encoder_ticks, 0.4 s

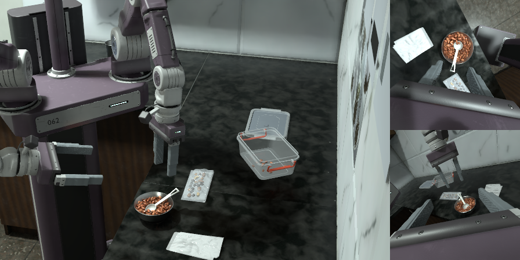R joints 30 53 117 68 77 18, 386 -100 211, 17 95 -27, 96 -22 -15, 110. L joints -11 34 109 6 36 97, 420 97 159, 1 -7 -100, -100 0 -1, 60. Torso joints 755. Camera 1590 -568 1036, -73 47 -49, 54 84 1
2385,2654,3383,2825,2929,2252,110,1918,2431,3292,2120,2457,3146,60,755

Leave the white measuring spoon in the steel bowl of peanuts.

2385,2654,3384,2826,2928,2252,110,1918,2425,3286,2118,2472,3149,60,755
